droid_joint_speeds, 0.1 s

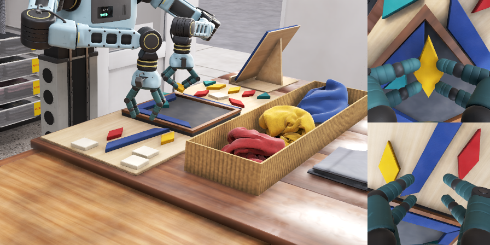R joints 70 51 -81 105 -105 88 28, 459 -215 78, 0 -4 -100, -91 -42 2, 40, tips 19 -28 131, 19 28 131, -19 28 131, -19 -28 131. L joints 50 39 -69 123 -119 100 123, 353 102 65, -1 0 -100, 68 73 0, 18, tips 19 16 109, 19 -18 109, -19 -17 109, -19 16 109. Torso joints 675. Base. Camera 1428 -1368 594, -55 77 -34, 80 60 5

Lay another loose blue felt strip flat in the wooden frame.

[-0.18, 0.23, 0.13, -0.19, 0.08, -0.20, 0.72, 0.65, 0.000, 0.000, 0.000, 0.000, 0.000, 0.000, 0.000, 0.000, 0.000, 0.000, 0.000, 0.000, -0.01, -0.53, 0.02, -0.58, -0.15, -0.03, 0.63, 0.97, 0.000, 0.000, 0.000, 0.000, 0.000, 0.000, 0.000, 0.000, 0.000, 0.000, 0.000, 0.000, 0.000, 0.000, 0.000, 0.00]
